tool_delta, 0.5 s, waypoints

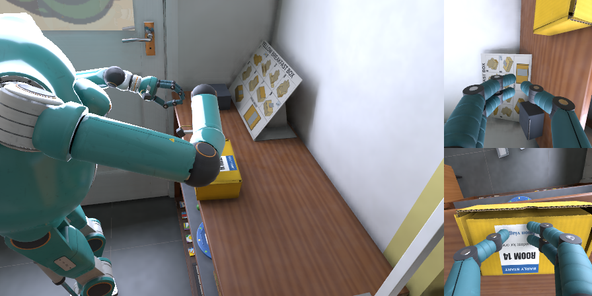R -3 687 821, 5 100 1, -17 0 98, 26, tips 0 -22 146, 12 21 147, -12 21 147. L -106 597 1056, 95 31 6, -31 95 -5, 7, tips 0 13 145, 12 -11 146, -12 -12 146. Base. Camera 1533, 5 61 79, 100 -8 0

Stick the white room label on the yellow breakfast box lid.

R499497479500500500500t500500500i500500500m500499499 L500501500500500500501t500500500i500500500m500501500 B500500500
